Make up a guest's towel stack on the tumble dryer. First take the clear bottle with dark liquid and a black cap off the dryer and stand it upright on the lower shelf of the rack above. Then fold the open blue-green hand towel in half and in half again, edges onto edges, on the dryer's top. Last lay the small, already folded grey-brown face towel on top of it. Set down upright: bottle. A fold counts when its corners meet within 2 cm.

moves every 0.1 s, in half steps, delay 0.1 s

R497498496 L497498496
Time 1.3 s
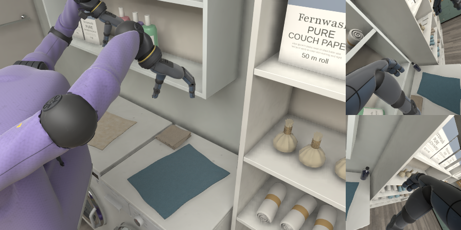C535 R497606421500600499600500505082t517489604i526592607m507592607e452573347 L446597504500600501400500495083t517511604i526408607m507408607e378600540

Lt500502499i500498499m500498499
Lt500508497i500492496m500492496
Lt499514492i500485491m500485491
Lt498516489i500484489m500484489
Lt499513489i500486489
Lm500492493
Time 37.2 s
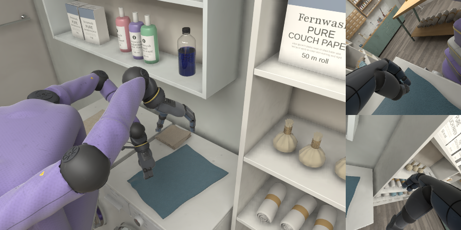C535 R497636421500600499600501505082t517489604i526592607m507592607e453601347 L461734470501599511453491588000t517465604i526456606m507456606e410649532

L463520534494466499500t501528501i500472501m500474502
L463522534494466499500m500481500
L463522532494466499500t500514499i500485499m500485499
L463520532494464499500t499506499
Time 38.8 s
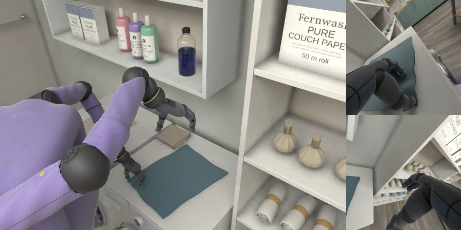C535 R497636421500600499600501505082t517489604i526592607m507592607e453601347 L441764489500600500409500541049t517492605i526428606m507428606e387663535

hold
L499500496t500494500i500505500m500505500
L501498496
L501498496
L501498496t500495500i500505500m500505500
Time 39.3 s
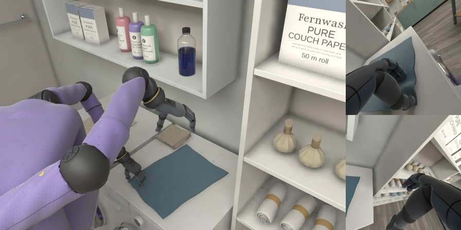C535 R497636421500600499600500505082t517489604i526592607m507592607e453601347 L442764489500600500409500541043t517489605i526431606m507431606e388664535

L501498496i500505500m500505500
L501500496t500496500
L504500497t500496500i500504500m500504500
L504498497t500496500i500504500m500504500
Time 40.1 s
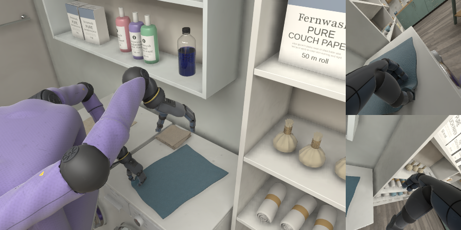C535 R497636421500600499600501505082t517489604i526592607m507592607e453601347 L444764488500600500409500541026t517482605i526441606m507441606e389664534

L503498495t500496500i500504500m500504500
L503500495t500496500i500504500m500504500
L503500495t500495500i500504500m500504500
L501498496t500501500i500504501m500504501
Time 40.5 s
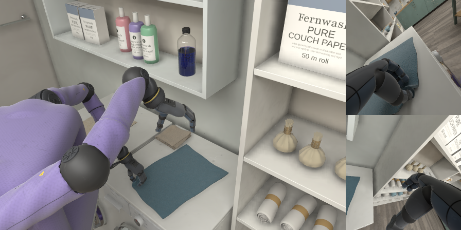C535 R497636421500600499600501505082t517489604i526592607m507592607e453601347 L445764488500600500409500541018t517479606i526445606m507445606e390665534

L501498496t500501500i500504501m500504501
L503500495i500504500m500504500e512500498
L503500495i500505500m500505500
L502500498i500505500m500505500
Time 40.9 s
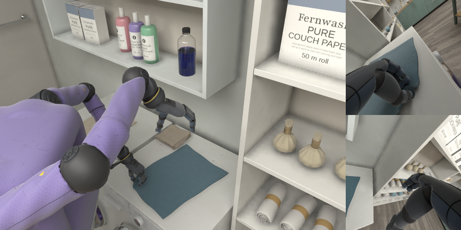C535 R497636421500600499600500505082t517489604i526592607m507592607e453601347 L446764487500600500409500541014t516480606i526450607m507450607e391665534

L500500498i500505500m500505500
Li500505500m500505500
Li500505500m500505500
Lt501491499i500504498m500502499
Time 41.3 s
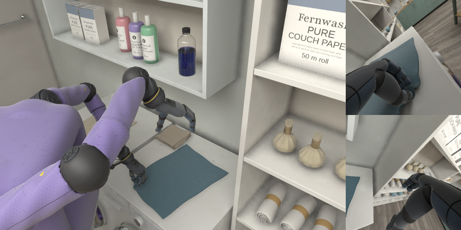C535 R497636421500600499600501505082t517489604i526592607m507592607e453601347 L447764487500600500409500541009t516480606i526455607m507455607e392665534

Lt502478494i500511493m500506496
Lt504467488i500518488m500510494
Lt505467485i500519487m500511494
L500498498i500519487
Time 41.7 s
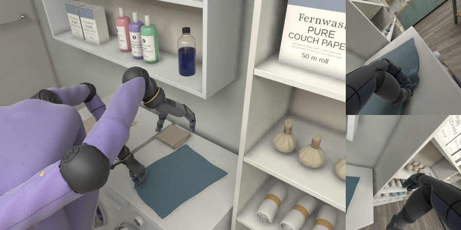C535 R497636421500600499600501505082t517489604i526592607m507592607e453601347 L447764487500600500409500541000t516474605i526458605m507458605e392665534

Lt505468485i500520487
Lm500512494
Li500521487
Lt505468485
Lt505467484i500521486m500512493
L498498498i500521486m500513493
L498490498t505466484
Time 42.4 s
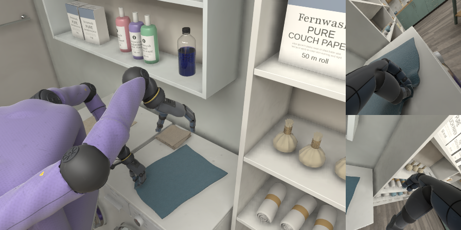C535 R497636421500600499600501505082t517489604i526592607m507592607e453601347 L447764487500600500409500541000t516474605i526459606m507459606e392665534

L499480496
L501474496
L499474496
L499474494
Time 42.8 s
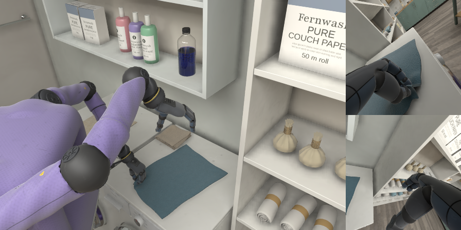C535 R497636421500600499600501505082t517489604i526592607m507592607e453601347 L447760486500600500409500541000t516473605i526460606m507460606e392663534

L499474496
L499482496
hold
hold
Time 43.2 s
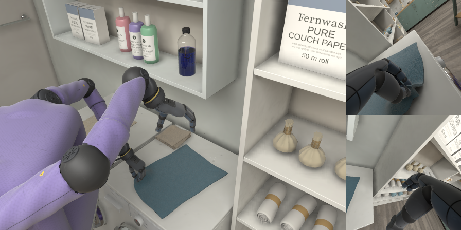C535 R497636421500600499600500505082t517489604i526592607m507592607e453601347 L448756486500600500409500541000t516473605i526460606m507460606e391660535

hold
hold
L498498498
L500498500
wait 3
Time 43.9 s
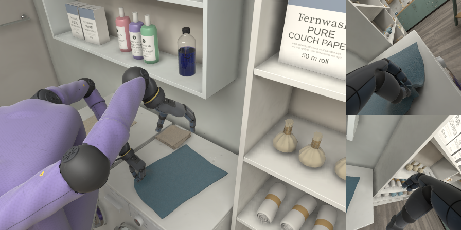C535 R497636421500600499600501505082t517489604i526592607m507592607e453601347 L448756486500600500409500541000t516473605i526460606m507460606e392660535

L506480485502514500500
L514464473506530501500
L519458469506534501500
L519458469506534501500
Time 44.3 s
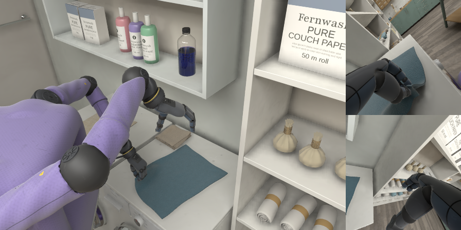C535 R497636421500600499600500505082t517489604i526592607m507592607e453601347 L450751483500600503416498554000t516473605i526460606m507460606e394657536

L517456469506536501500
L518458471506536501500
L518458471506534501500
L517458469506534501500
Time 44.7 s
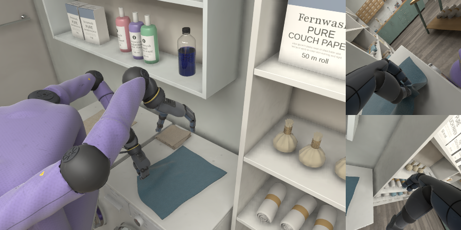C535 R497636421500600499600500505082t517489604i526592607m507592607e453601347 L455743477500600507433495574000t516473606i526460606m507460606e403650535

L517458469506534501500e541472487
L516460473506532501500e534480486
L507474481504522501500
hold
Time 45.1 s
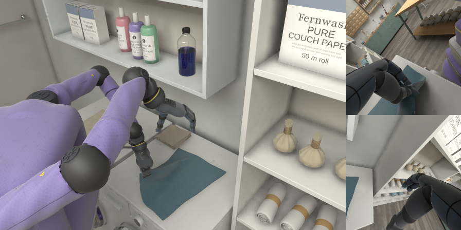C535 R497636421500600499600501505082t517489604i526592607m507592607e453601347 L459734471501599511453491588000t516473606i526460606m507460606e411644532

hold
L498498498
hold
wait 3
L505514479504510499500e524516486
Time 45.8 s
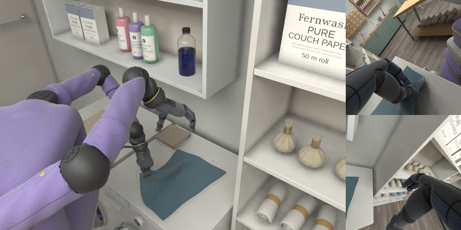C535 R497636421500600499600500505082t517489604i526592607m507592607e453601347 L459734471501599512454490588000t516473606i526460606m507460606e413643532

L510530460508520501500e542536473
L513536453511522502500e551536466
L513536455511522502500e556528459
L513536455511522502500
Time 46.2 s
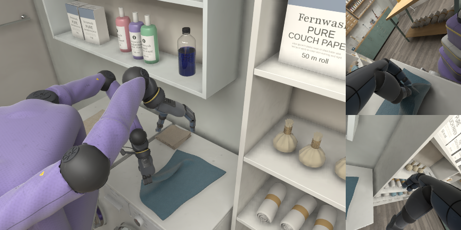C535 R497636421500600499600501505082t517489604i526592607m507592607e453601347 L461740464501599516465485592000t517474606i526460606m507460606e420649527

L512536458511520502500
L514534461511520502500
L517534465511520504500
L519534467511518504500
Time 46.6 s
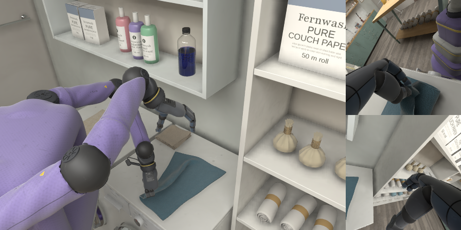C535 R497636421500600499600500505082t517489604i526592607m507592607e453601347 L465748456503597524480477595000t517474606i526460606m507460606e432654516

L519532469511518502500
L519532469511518504500
L517530469511518504500
L509516480
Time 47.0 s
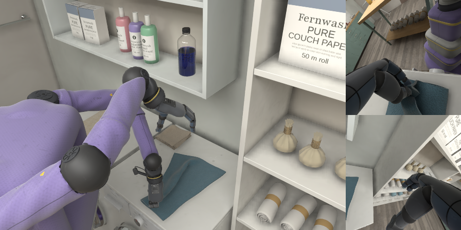C535 R497636421500600499600500505082t517489604i526592607m507592607e453601347 L470756449503595531495469595000t517474606i526460606m507460606e441658504

hold
hold
hold
L498498498
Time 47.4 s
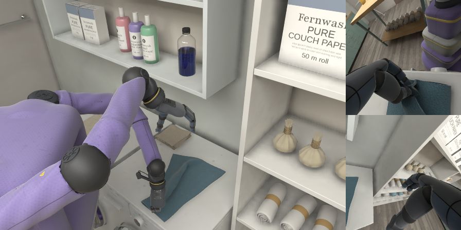C535 R497636421500600499600500505082t517489604i526592607m507592607e453601347 L471759447503594534500466594000t517474606i526460606m507460606e443660500

hold
Lt504467485m500511494
Lt502477492i500508494m500501498
Lt500501500i500484501m500481502
Lt500519500i500470501m500471501
Lt500524500i500472500m500468500
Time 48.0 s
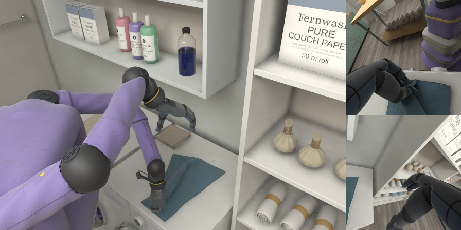C535 R497636421500600499600501505082t517489604i526592607m507592607e453601347 L471759447503594534499466594000t517472606i526456606m507456607e443660500

Li500478499m500478499
Lt500509500i500490499m500490499
Lt500502500
hold
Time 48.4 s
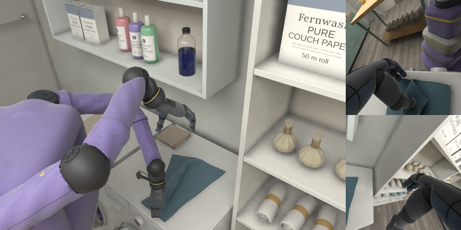C535 R497636421500600499600501505082t517489604i526592607m507592607e453601347 L471759447503594534499466594052t517494606i526426607m507426607e443660500

hold
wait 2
L494468503493492497500e495478521
L491440507489482496500
L490430512487478494500
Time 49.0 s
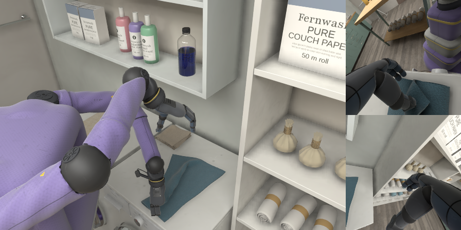C535 R497636421499600499600501505082t517489604i526592607m507592607e453601347 L471754448503595531495469595053t517494606i526426607m507426607e443658502

L487434510487480496500
L492458503493488497500
L496486499
hold
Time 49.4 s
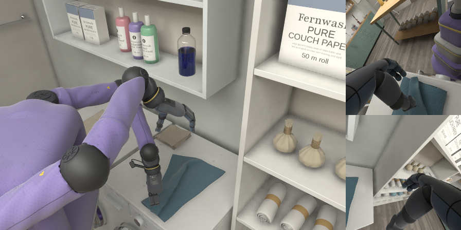C535 R496636421500600499600500505082t517489604i526592607m507592607e453601347 L469744449503597525483476596053t517494606i526426607m507426607e437651512

L498498498
L501496506498498500500
L511492541492488499500t500493500i500505500m500503500
L522486577486478498500t500498500i500502500m500502500
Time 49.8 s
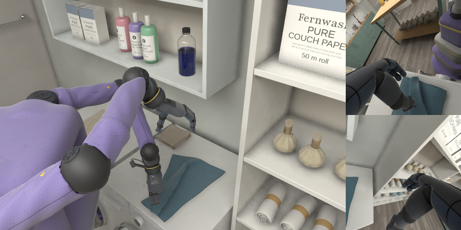C535 R497636421499600499600501505082t517489604i526592607m507592607e453601347 L470744451502597523481478596052t517494606i526426607m507426607e437651512

L527484595484474499500t501490499i500508499m500504499
L528484597484472499500t500501500i500501500m500501500e444500545
R497498496 L529486595486472498500i500499500m500499500e449504536
L529488593486474498500i500498500m500498500e452512530
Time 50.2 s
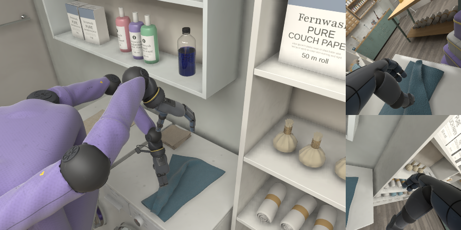C535 R496636421500600499600500505082t517489604i526592607m507592607e453601347 L476741472500599511461490592043t517488606i526430606m507430606e425650523

L527492591488476498500
L527494591491476497500
L526498589494476499500
L526502587494478499500
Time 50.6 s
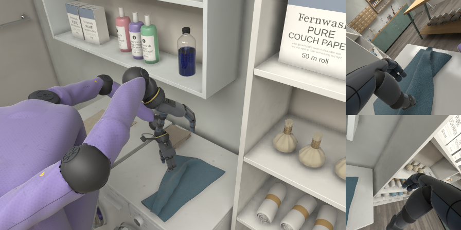C535 R497636421500600499600501505082t517489604i526592607m507592607e453601347 L482740492500600502445498583047t517491606i526428606m507428606e415653529

L526506585496478499500
L525508583500478498500e505516491
L525510581500480500500e518516485
L523510581500480500500
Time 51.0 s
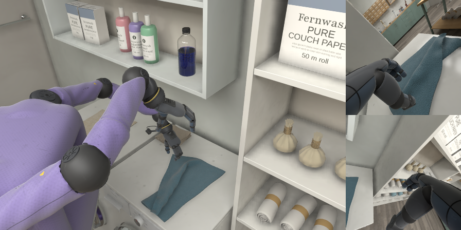C535 R497636421500600499600500505082t517489604i526592607m507592607e453601347 L488742512500600500432500573047t517491606i526428606m507428606e413657529

L522510577502480500500
L522510575502482500500
L514506548502488500500
hold
